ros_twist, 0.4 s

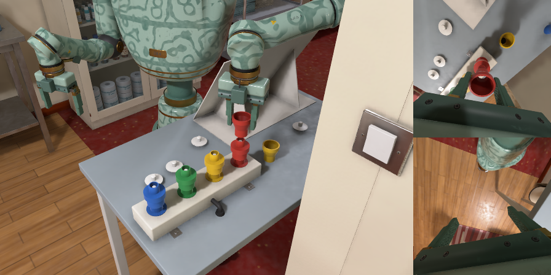R 332 -250 84, 0 0 -100, 0 100 0, 110. L 351 332 175, 0 1 -100, 3 100 1, 48. Base. Camera 1072 511 675, -75 -28 -60, -35 94 -1

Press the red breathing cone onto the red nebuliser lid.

right_twist: {linear: {x: 0.000, y: 0.000, z: 0.000}, angular: {x: 0.00, y: 0.00, z: 0.00}}
right_gripper: {position: 0.110}
left_twist: {linear: {x: -0.001, y: 0.000, z: -0.055}, angular: {x: -0.02, y: 0.00, z: 0.00}}
left_gripper: {position: 0.038}
cmd_vel: {linear: {x: 0.000, y: 0.000}, angular: {z: 0.000}}
